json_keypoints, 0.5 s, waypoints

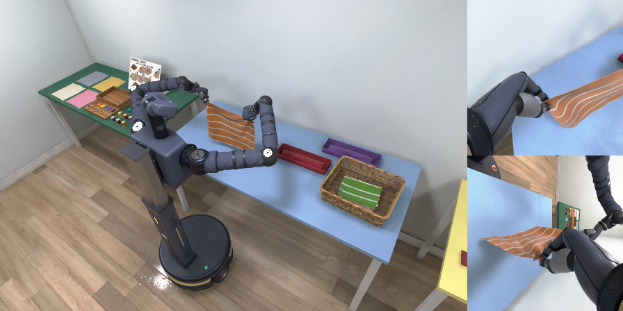R 531 -197 324, 53 26 -81, -60 79 -14, 0, tips 11 40 125, 17 51 126, 6 45 63, -11 43 56, -22 42 51. L 533 163 325, 0 -26 -97, -100 1 0, 0, tips 13 -40 125, 17 -51 126, 7 -45 63, -10 -43 56, -22 -42 51. Base. Camera -538 -1046 1336, 52 51 -69, 62 -78 -10
{"right": {"points": [467.4, -229.1, 420.9, 537.0, -205.3, 325.5, 524.9, -189.6, 322.7], "thumb": [11.2, 39.9, 124.8], "index": [16.6, 51.3, 125.6], "middle": [6.4, 45.0, 62.8], "ring": [-10.5, 43.2, 55.7], "little": [-22.0, 41.8, 50.9]}, "left": {"points": [533.6, 194.0, 441.3, 523.0, 163.3, 325.3, 543.0, 163.2, 325.3], "thumb": [12.7, -40.2, 124.8], "index": [16.6, -51.2, 125.6], "middle": [6.5, -44.8, 62.9], "ring": [-10.4, -42.8, 55.8], "little": [-21.9, -41.8, 50.9]}, "base": [0.0, 0.0, 0.000]}

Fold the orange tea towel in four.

{"right": {"points": [469.6, -225.2, 421.1, 538.9, -201.7, 325.5, 526.9, -186.0, 322.7], "thumb": [15.6, 53.3, 120.8], "index": [18.5, 38.7, 120.9], "middle": [6.4, 44.7, 62.9], "ring": [-10.7, 43.5, 55.4], "little": [-21.3, 41.0, 51.2]}, "left": {"points": [533.7, 198.0, 440.7, 523.5, 167.0, 324.8, 543.5, 167.1, 324.8], "thumb": [15.9, -53.8, 120.3], "index": [18.4, -38.7, 121.0], "middle": [6.5, -44.9, 63.0], "ring": [-10.6, -43.1, 55.6], "little": [-21.5, -41.7, 50.9]}, "base": [-1.3, 0.0, -0.009]}
